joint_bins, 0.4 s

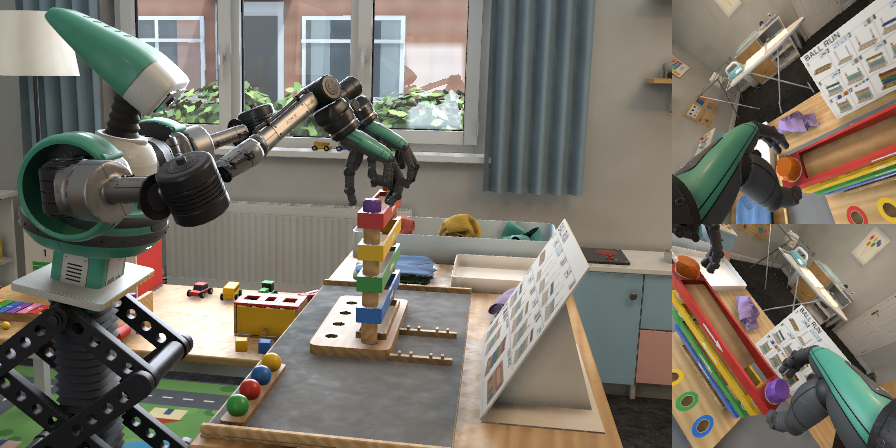R joints 104 30 -66 92 69 -88 40, 576 -50 315, 0 0 -100, 95 33 0, 56, tips 15 11 124, 24 82 126, 6 82 125, -10 41 66, -21 39 59. L joints 121 55 -90 98 76 -81 50, 589 229 311, 1 1 -100, -99 -11 -1, 57, tips 15 -11 124, 24 -82 125, 6 -83 125, -10 -41 66, -21 -39 60. Torso joints 190. Base. Camera 731 -1541 549, -14 97 -19, 99 15 1

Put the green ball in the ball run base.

128 151 142 147 140 117 127 149 128 128 128 128 128 128 128 128 128 128 128 128 128 128 128 137 124 136 127 134 111 130 151 128 128 128 128 128 128 128 128 128 128 128 128 128 128 128 128 128 128 128
